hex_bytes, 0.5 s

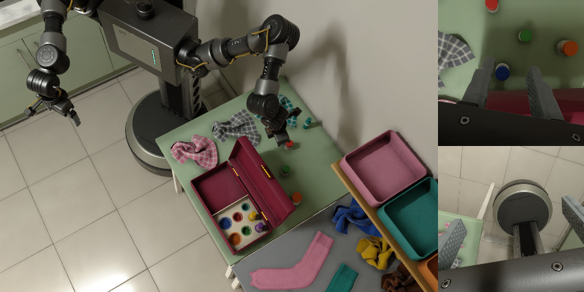R -498 1348 705, 0 100 0, -86 0 51, 110. L 283 1457 679, 26 96 8, 31 0 -95, 38. Base. Camera 1753, 3 91 40, 100 -3 0

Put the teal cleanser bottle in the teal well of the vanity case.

800800800800800800000B215A2B768247A9759A85800800800
